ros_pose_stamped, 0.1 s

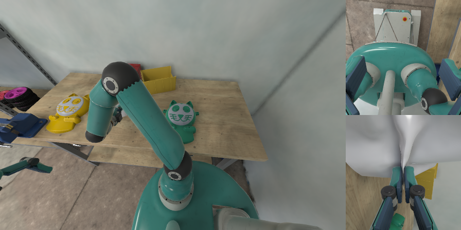R 410 -486 998, 6 -93 -37, 3 -37 93, 2. L 367 -56 1204, 0 0 -100, 0 -100 0, 96. Camera 68 -75 1498, 6 -61 -79, -100 -9 0
right_pose: {position: {x: 0.4104, y: -0.4863, z: 0.9982}, orientation: {x: 0.826, y: 0.028, z: 0.018, w: 0.563}}
right_gripper: {position: 0.0023}
left_pose: {position: {x: 0.3673, y: -0.0561, z: 1.2041}, orientation: {x: 1.000, y: 0.000, z: 0.000, w: 0.002}}
left_gripper: {position: 0.0960}

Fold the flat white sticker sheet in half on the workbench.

right_pose: {position: {x: 0.4104, y: -0.4926, z: 0.9921}, orientation: {x: 0.780, y: 0.024, z: 0.018, w: 0.626}}
right_gripper: {position: 0.0052}
left_pose: {position: {x: 0.3672, y: -0.0561, z: 1.2041}, orientation: {x: 1.000, y: 0.000, z: 0.000, w: 0.002}}
